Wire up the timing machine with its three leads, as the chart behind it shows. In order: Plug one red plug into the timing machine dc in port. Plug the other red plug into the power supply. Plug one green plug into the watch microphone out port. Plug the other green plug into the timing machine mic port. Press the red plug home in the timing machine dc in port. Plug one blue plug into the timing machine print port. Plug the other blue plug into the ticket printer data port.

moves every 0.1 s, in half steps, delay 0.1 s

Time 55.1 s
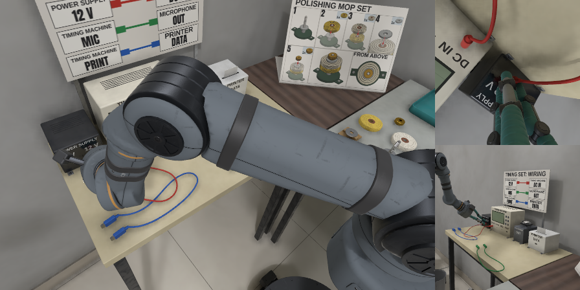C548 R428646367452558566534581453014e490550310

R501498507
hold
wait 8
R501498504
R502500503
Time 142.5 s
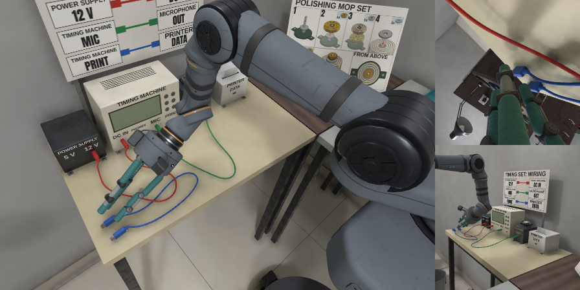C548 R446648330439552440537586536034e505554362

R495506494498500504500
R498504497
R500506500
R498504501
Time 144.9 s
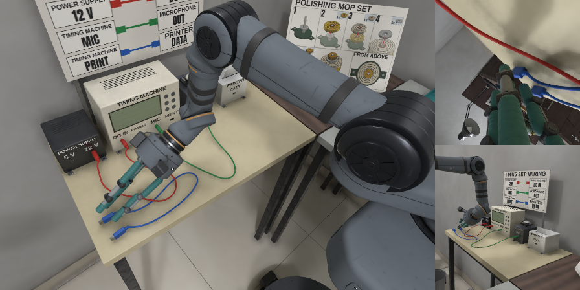C548 R446648331434549444538587532034e505555362

R503498490
R506498485e502496486
R509500483
R508502484
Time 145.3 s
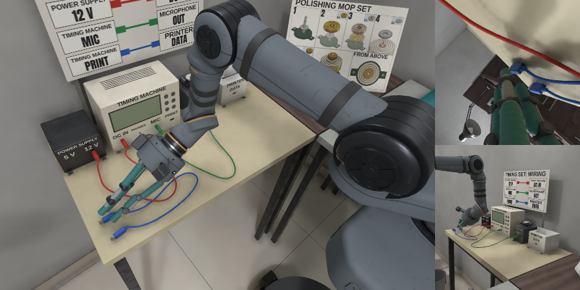C548 R447648328434550444538587532020e505554360

R502504493
R500508500
R501508502
R500506500
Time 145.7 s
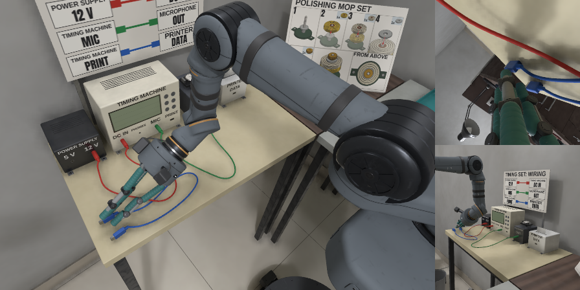C548 R447649328434549444538587532020e505555360

R498506501
R497504502
R494504505
R492502506
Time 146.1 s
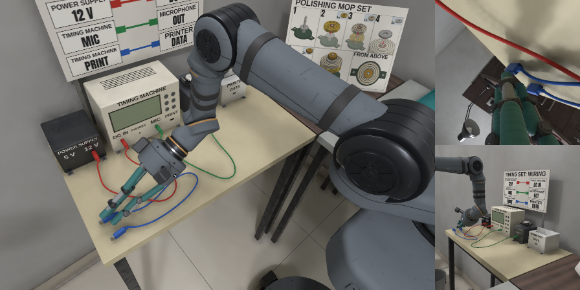C548 R446649328434550444538587532019e505555361

R492502509
R492502509
R491504507
R492506506
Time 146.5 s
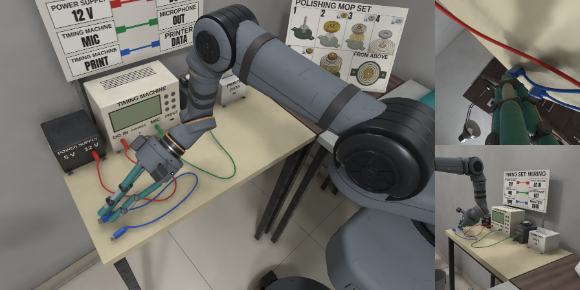C548 R445649330434550444538587532019e505556361

R492506506
R494506505
R497506502
hold
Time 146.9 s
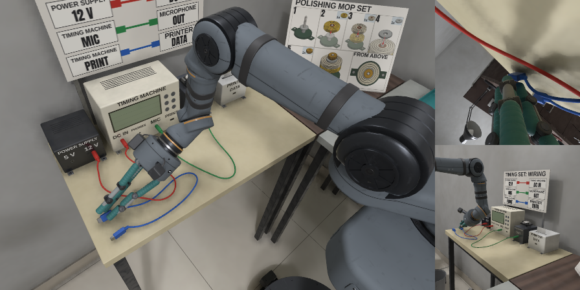C548 R443650332434550444538587532018e505557361

hold
hold
hold
hold
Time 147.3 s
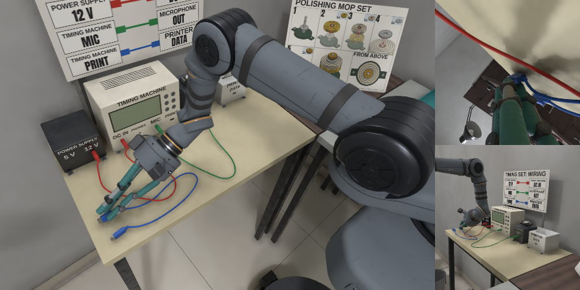C548 R443651332434550444538587532018e505558361

R498500501
R497500505
R495502507
R495502507
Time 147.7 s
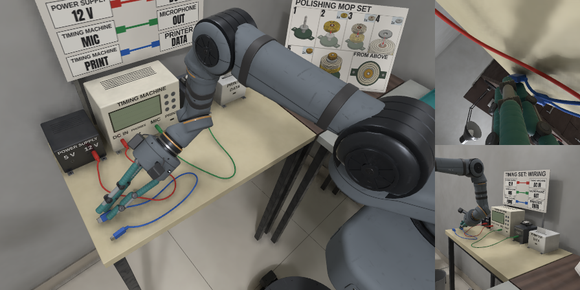C548 R443651332434550444538587532019e505558362

R495502504
R494502505
R495500507
hold
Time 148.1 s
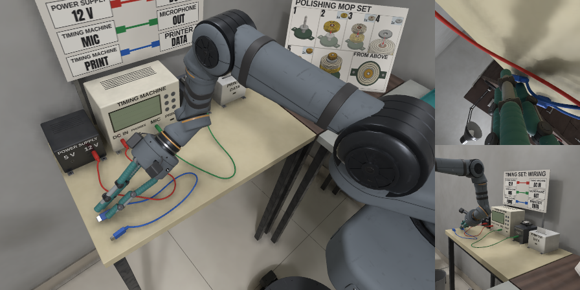C548 R442651333434550444538587532020e505558362

hold
hold
R501502502500502500504
R504502502502504499500
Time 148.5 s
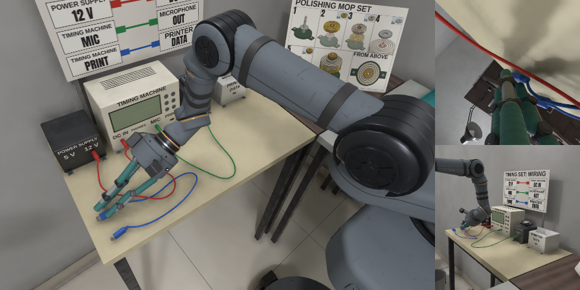C548 R442651333434549444538587532021e505558362

R507504502
R508506501
R508508501
R506508501
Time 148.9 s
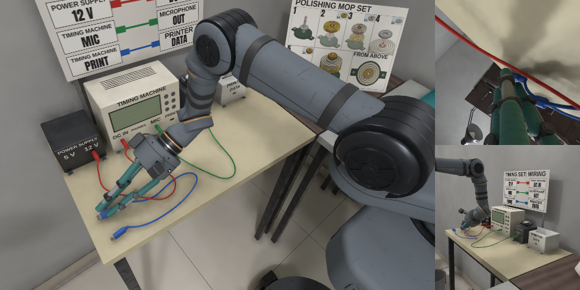C548 R443652333433550445539587532023e505558362

R504508502
R504508502
R504510502
R504512502
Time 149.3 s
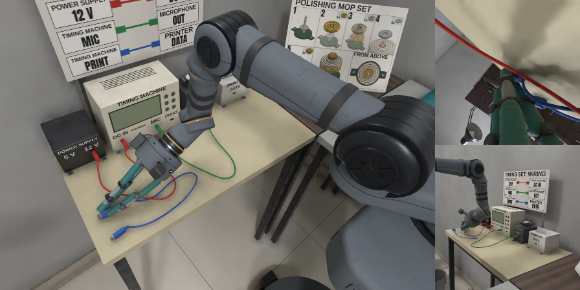C548 R443652333433549445538587532023e505559362

hold
hold
R502502499500506500500
R502502499502512499500
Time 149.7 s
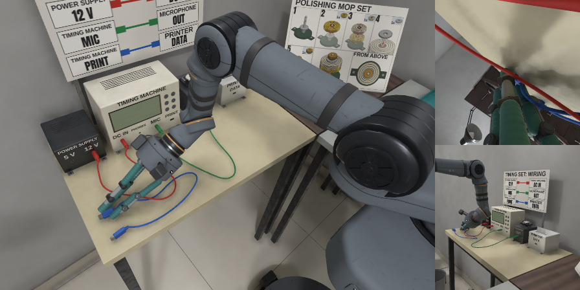C548 R444653334432549446539587531024e506559363

R502502499500514497500
R503502500500510497500
R504502502
R504502502
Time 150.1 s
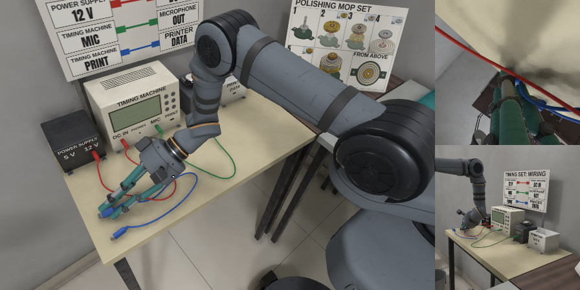C548 R444653334428550452541586529024e506558361

R505502503
hold
R502504503
hold
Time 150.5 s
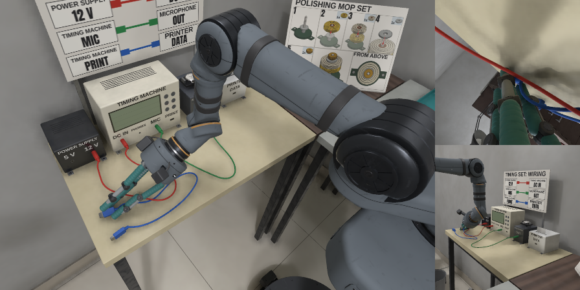C548 R445653334428550451541587528024e506558362

hold
R501504502500504500500
R502504503500508500500
R502504503500510497500
R502504503500510497500
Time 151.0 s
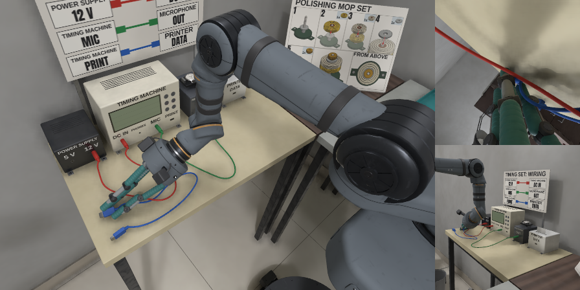C548 R445653334426549454542587527024e506558361

R502506503500510497500
R501506504499510498500
hold
hold
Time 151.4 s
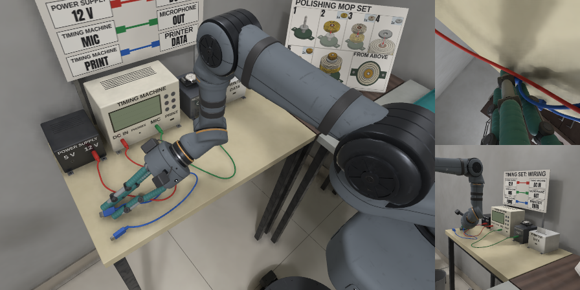C548 R445653335423549459543587523024e507558361

R500506503500500497476
hold
hold
hold
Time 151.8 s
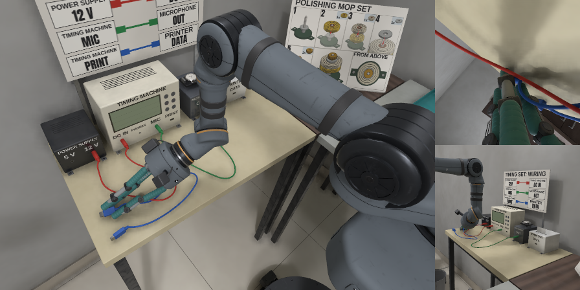C548 R445653335424549459544587523023e506558361

hold
hold
R501504502
hold
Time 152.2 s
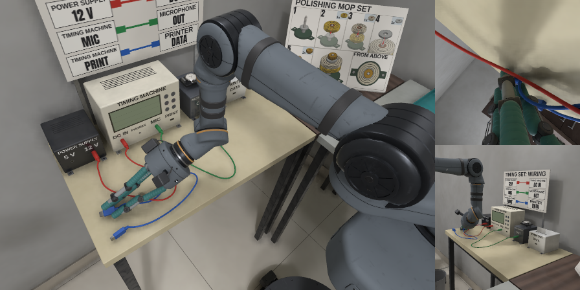C548 R445653335424550459544587523021e506558361

hold
hold
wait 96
R502498499
R503492498
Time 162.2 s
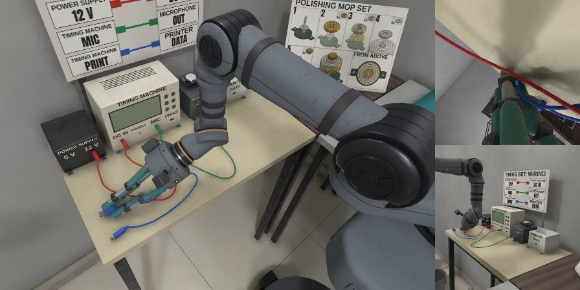C548 R445653335424550459544587523021e507557360

R505486496
R506482495
R508482494
R509482493
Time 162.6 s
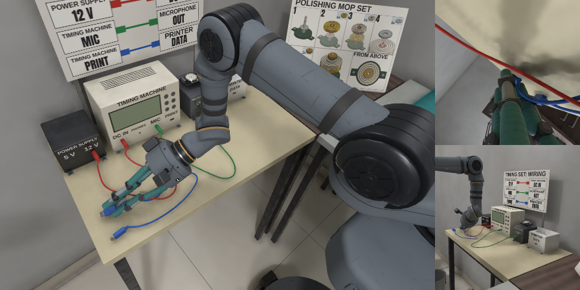C548 R447650334424550459545586523020e507553360

R512480496
R516480495
R519480495
R521482494
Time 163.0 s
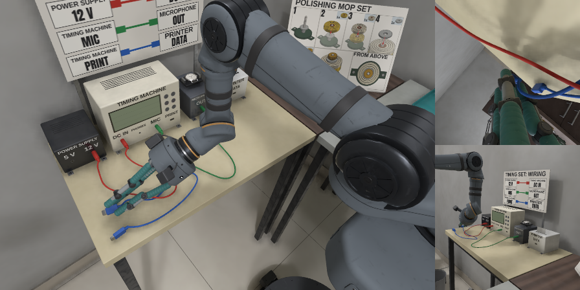C548 R450646333424550459545586523020e509549361

R523484494
R527486499
R531486501
R532486502
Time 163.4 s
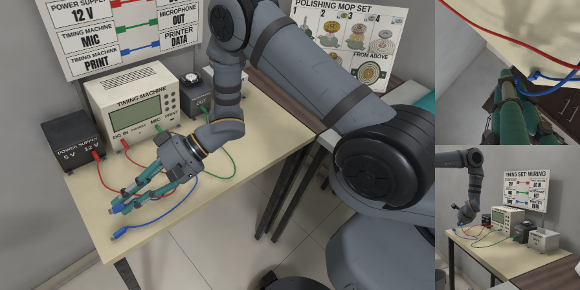C548 R455642332424550459545586523020e512546363

R534490504
R535492505
R536492510
R537492514500500500500
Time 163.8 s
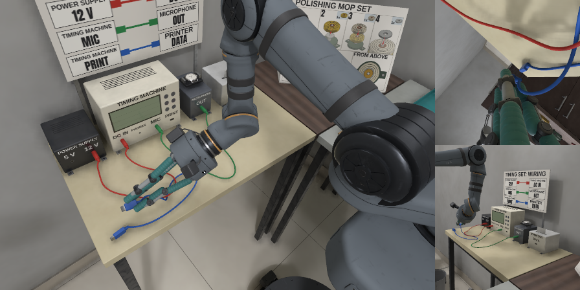C548 R463640333424550459544586523020e518544368

R537494517500504500500e537498521
R535496518498508501500
R536498520497512500500
R537498527496516501500
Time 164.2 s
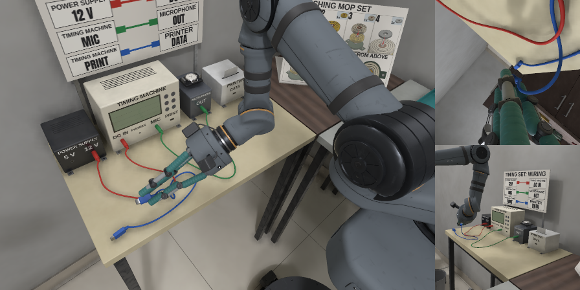C548 R470639337422549462545587521020e526544373

R533496532496518501500
R532498533496520501500
R532500536496522501500
R532502536496524501500
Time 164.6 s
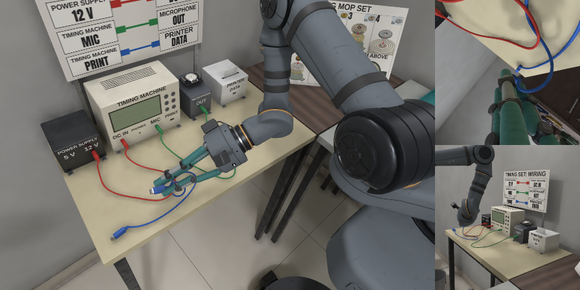C548 R478638344417548473547588512020e536546379

R530502540493526501500
R528502542494526502500
R525502541494528502500
R522500544494530502500
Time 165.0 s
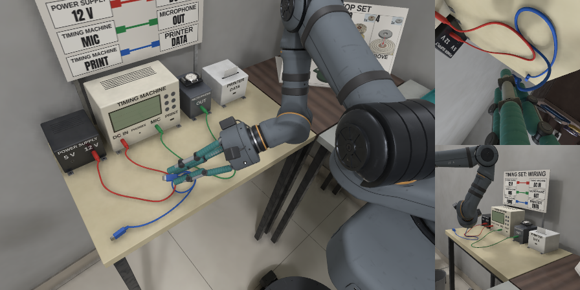C548 R484638353412546487547588499020e546550383

R519502543493530501500
R518504545496530501500e528508493
R515504547496530501500
R512504547494530502500
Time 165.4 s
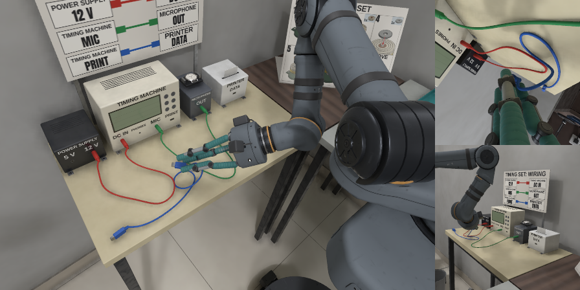C548 R488639363411545505544588485020e552552383

R511506545494530502500
R511506545494532502500
R507506543494532502500
R502508542496530501500
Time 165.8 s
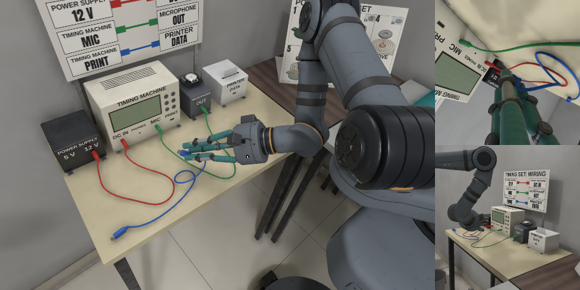C548 R490640373413545523538588471020e552554381

R500508541496528501500
R498508542496530501500
R496508539496528501500
R495506535496526501500
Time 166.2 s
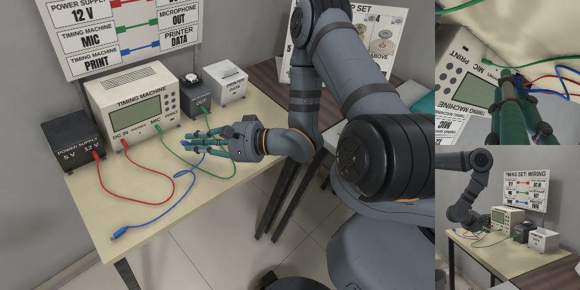C548 R490642382420545539530587460020e545554376

R493506533496526501500
R491506533496524501500
R490506529496522501500
R488506527496520501500
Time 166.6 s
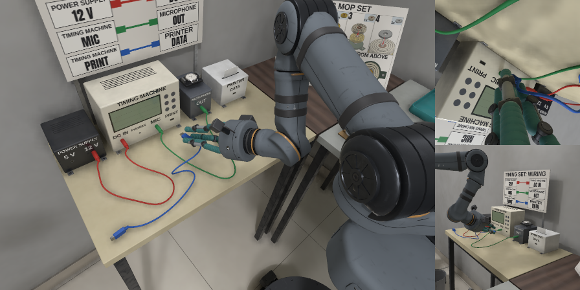C548 R488643389427546551521585452020e536553369

R489506524497518500500
R490506523497514500500
R488504520500508500500
R485504517
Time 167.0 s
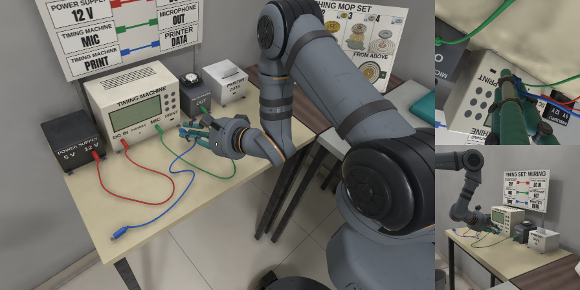C548 R486644394433547558515584448020e530552365

R487504516
R491504515
R493504513
R492502512
